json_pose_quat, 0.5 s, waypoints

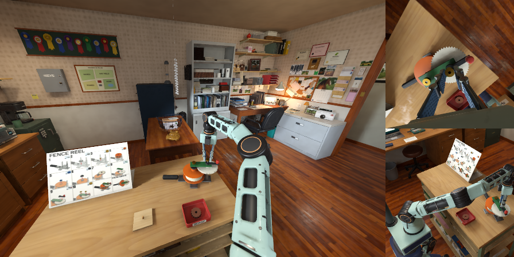R 603 -272 178, 0 0 -100, -64 -77 0, 25. Camera 5 98 683, 84 -37 -39, -40 -92 0
{"arm": {"position": [0.603, -0.272, 0.178], "rotation": [0.000, 0.941, -0.340, 0.001], "gripper": 0.025}}

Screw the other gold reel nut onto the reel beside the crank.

{"arm": {"position": [0.603, -0.272, 0.174], "gripper": 0.013}}
